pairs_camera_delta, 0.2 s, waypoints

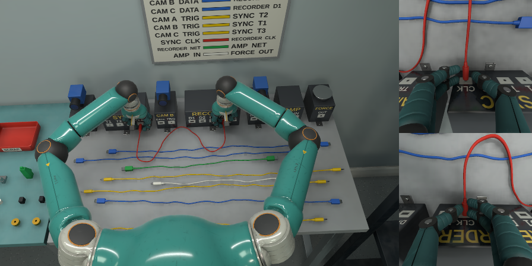R 91 -41 1356, 1 46 89, -99 10 -4, 5, tips 0 -12 145, 12 10 146, -12 9 146. L -228 -28 1357, 3 46 89, -100 -1 4, 21, tips 0 19 145, 12 -18 146, -12 -19 146. Base. Camera 1913, -3 -58 -81

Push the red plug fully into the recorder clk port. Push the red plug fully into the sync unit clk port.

R: position x=+0 y=-1 z=-1 rotation rx=-0.2 ry=+0.3 rz=+0.2 grip=-5 thumb thumb_x=+0 thumb_y=+19 thumb_z=-9 index index_x=+0 index_y=-18 index_z=-8 middle middle_x=+0 middle_y=-15 middle_z=-7 | L: position x=+0 y=+2 z=-1 rotation rx=-0.6 ry=+0.1 rz=-0.4 grip=+1 thumb thumb_x=+0 thumb_y=+0 thumb_z=+0 index index_x=+0 index_y=-1 index_z=+0 middle middle_x=+0 middle_y=-3 middle_z=+1 | base forward=+0 left=+0 turn_left=+0.0
